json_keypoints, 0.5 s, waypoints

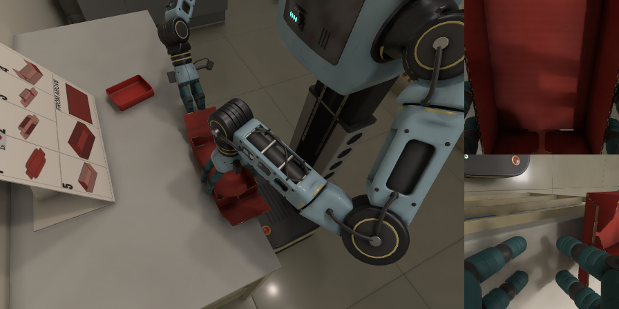R 331 -171 43, 0 57 -82, 1 82 57, 26, tips 19 -21 131, 19 21 131, -19 21 131, -19 -21 131. L 336 92 38, 0 0 -100, -100 2 0, 112, tips 18 68 129, 19 -65 131, -19 -65 131, -19 66 130. Base. Camera 484 385 633, -26 -49 -83, -90 43 3
{"right": {"points": [330.8, -240.1, 140.9, 330.9, -189.9, 29.6, 331.5, -152.6, 55.7], "thumb": [18.6, -20.8, 130.9], "index": [18.6, 21.0, 131.3], "middle": [-18.6, 21.3, 131.1], "ring": [-18.6, -20.9, 131.0]}, "left": {"points": [336.6, 92.0, 158.5, 270.4, 93.3, 38.6, 402.1, 91.2, 38.3], "thumb": [18.5, 68.2, 129.4], "index": [18.6, -64.8, 130.6], "middle": [-18.6, -65.2, 130.6], "ring": [-18.6, 66.4, 130.0]}, "base": [0.0, 0.0, 0.000]}

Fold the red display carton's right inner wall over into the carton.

{"right": {"points": [330.9, -240.3, 140.9, 331.0, -190.1, 29.5, 331.6, -152.7, 55.7], "thumb": [18.6, -20.8, 130.8], "index": [18.6, 21.2, 131.1], "middle": [-18.6, 21.3, 130.9], "ring": [-18.6, -21.1, 130.8]}, "left": {"points": [336.6, 91.8, 156.3, 275.7, 93.0, 36.5, 396.8, 91.0, 36.1], "thumb": [18.5, 63.1, 131.8], "index": [18.6, -58.9, 133.9], "middle": [-18.6, -58.6, 133.1], "ring": [-18.6, 58.1, 133.8]}, "base": [-0.1, 0.0, 0.000]}
